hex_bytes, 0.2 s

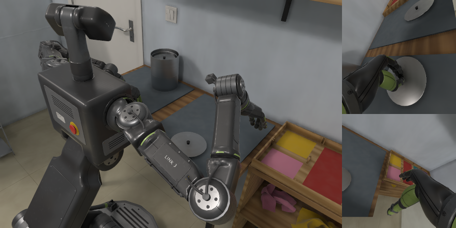R 245 541 667, 0 100 0, 86 0 52, 96, tips 15 -12 123, 21 106 124, 4 106 125, -13 107 122, -28 104 102. L -183 782 1127, 0 100 1, -100 0 8, 9, tips 15 -35 123, 23 -59 124, 6 -59 123, -10 -40 60, -21 -40 54. Base. Camera 1611, 1 59 81, 100 -2 0

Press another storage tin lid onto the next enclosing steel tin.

8018058028008008000008008008008008008008008008008008008008008008008047FE7E7800800800FFF80080080080080080080180F8008008008007FE7FA7EF800800800
